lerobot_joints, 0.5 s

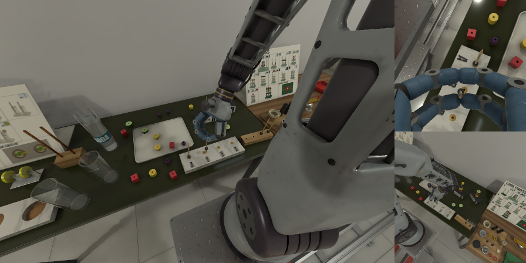R joints 15 7 138 27 60 -59, 574 30 148, -22 47 -85, 91 43 0, 0, tips 18 -7 130, 18 4 129, -18 8 131, -18 -7 131. Torso joints 350. Base. Head -21 48. Camera 305 162 519, 62 -24 -75, -36 -93 0
{"j1.pos": 15.0, "j2.pos": 6.7, "j3.pos": 137.9, "j4.pos": 27.1, "j5.pos": 59.9, "j6.pos": -59.0, "grip.pos": 0, "thumb_x.pos": 18.4, "thumb_y.pos": -6.8, "thumb_z.pos": 129.7, "index_x.pos": 18.4, "index_y.pos": 4.5, "index_z.pos": 129.4, "middle_x.pos": -18.4, "middle_y.pos": 7.6, "middle_z.pos": 131.5, "ring_x.pos": -18.4, "ring_y.pos": -7.4, "ring_z.pos": 131.4, "t1.pos": 350.0, "forward.pos": 0.0, "left.pos": 0.0, "turn_left.pos": 0.0, "pan.pos": -21.2, "tilt.pos": 48.4}

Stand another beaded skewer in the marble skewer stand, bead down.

{"j1.pos": 15.0, "j2.pos": 7.2, "j3.pos": 138.3, "j4.pos": 27.6, "j5.pos": 59.2, "j6.pos": -59.6, "grip.pos": 0, "thumb_x.pos": 18.4, "thumb_y.pos": -2.7, "thumb_z.pos": 127.2, "index_x.pos": 18.4, "index_y.pos": -2.6, "index_z.pos": 125.4, "middle_x.pos": -18.4, "middle_y.pos": -2.5, "middle_z.pos": 125.2, "ring_x.pos": -18.4, "ring_y.pos": 2.7, "ring_z.pos": 125.1, "t1.pos": 350.0, "forward.pos": 0.1, "left.pos": 0.0, "turn_left.pos": 0.0, "pan.pos": -21.1, "tilt.pos": 48.4}
